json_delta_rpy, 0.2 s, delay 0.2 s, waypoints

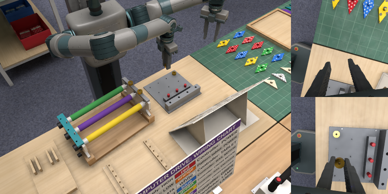R 381 231 980, 0 1 -100, 100 0 0, 23. L 397 499 1059, 0 0 -100, 87 50 0, 45. Base. Camera 1224 -318 1902, -58 28 -76, 49 87 -6

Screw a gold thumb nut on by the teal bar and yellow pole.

{"right": {"position": {"x": 7.1, "y": -23.1, "z": 50.0}, "rotation": {"roll": -0.2, "pitch": -0.1, "yaw": 10.7}, "grip": 0.00}, "left": {"position": {"x": 0.0, "y": 0.3, "z": -0.1}, "rotation": {"roll": -0.5, "pitch": -0.3, "yaw": -0.4}}, "base": {"forward": 0.0, "left": -0.4, "turn_left": 0.0}}
